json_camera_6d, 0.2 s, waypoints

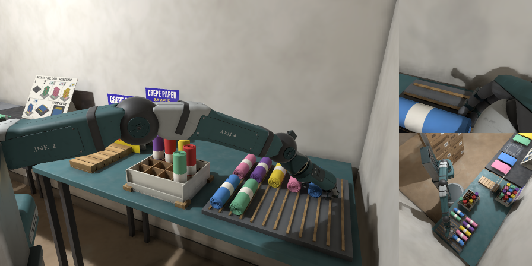R 352 167 764, 21 54 82, 88 27 -40, 38, tips 15 20 124, 21 72 125, 4 73 126. Base. Camera 432, 0 -95 -32
{"arm": {"position": [0.352, 0.167, 0.764], "rotation": [0.435, -0.799, 0.416, 0.877, 0.270, -0.398], "gripper": 0.038, "thumb": [0.015, 0.020, 0.124], "index": [0.021, 0.072, 0.125], "middle": [0.004, 0.073, 0.126]}, "base": [0.000, 0.000, 0.000]}

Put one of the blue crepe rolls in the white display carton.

{"arm": {"position": [0.352, 0.167, 0.764], "rotation": [0.435, -0.799, 0.416, 0.876, 0.270, -0.399], "gripper": 0.021, "thumb": [0.015, 0.023, 0.124], "index": [0.021, 0.069, 0.125], "middle": [0.004, 0.070, 0.125]}, "base": [0.000, 0.000, 0.000]}
